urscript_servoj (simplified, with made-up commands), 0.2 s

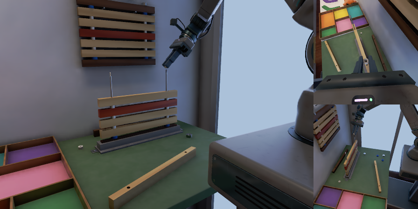R joints 12 36 0 87 46 68 65, 639 33 295, 10 66 -74, 99 -15 0, 16. Torso joints 580. Base. Camera -103 461 315, 87 -45 -21, -46 -89 -1
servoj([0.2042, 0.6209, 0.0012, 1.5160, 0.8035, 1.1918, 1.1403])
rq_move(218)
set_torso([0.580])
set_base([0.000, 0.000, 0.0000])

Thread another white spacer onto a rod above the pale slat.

servoj([0.2040, 0.6235, 0.0019, 1.5183, 0.8044, 1.1883, 1.1370])
rq_move(229)
set_base([0.000, 0.000, 0.0004])
